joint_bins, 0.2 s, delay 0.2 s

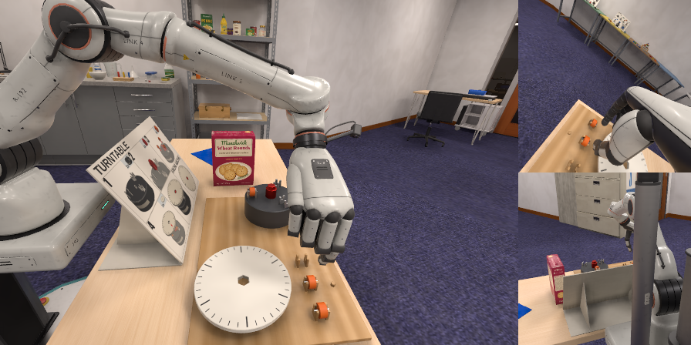R joints 6 41 69 -63 83 72, 740 -203 871, -1 1 -100, 1 -100 -1, 20, tips 21 37 176, 22 96 178, 9 62 105, -14 57 94, -30 56 84. Torso joints 405. Base. Camera 561 -543 1208, 13 89 -45, 99 -12 5

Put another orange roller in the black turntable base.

128 132 131 128 121 136 37 128 128 128 128 128 128 128 128 128 128 128 128 128 128 128 128 128 128 128
